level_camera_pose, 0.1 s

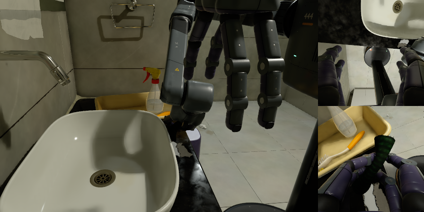R 94 383 745, -7 67 74, 97 23 -12, 0, tips 22 8 171, 22 27 173, -22 -4 172, -22 -22 174. L 98 107 323, 0 100 7, -20 -7 98, 151, tips 22 88 176, 22 -88 176, -22 -88 176, -22 88 176. Camera 446, 1 39 92, 100 -3 0
R523596436493567574597523488000t500500500i500500500m500500500r500500500 L524527331500600507480493598151t500500500i500500500m500500500r500500500

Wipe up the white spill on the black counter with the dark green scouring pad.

R522588439494570571596523485000t500513492i500476491m500473482r500528487 L525527331499600507480493598151
